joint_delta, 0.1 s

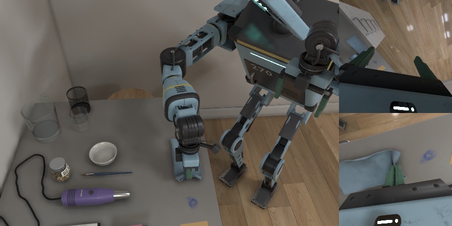R joints 119 8 -90 64 85 -80 101, 628 -15 22, 8 9 -99, 71 70 12, 3. L joints 153 43 -79 111 122 -109 76, 405 188 319, 0 0 -100, 0 100 0, 110. Torso joints 294. Camera 1143 350 917, -54 -48 -69, -66 75 0

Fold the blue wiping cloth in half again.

R490569511617456571552498
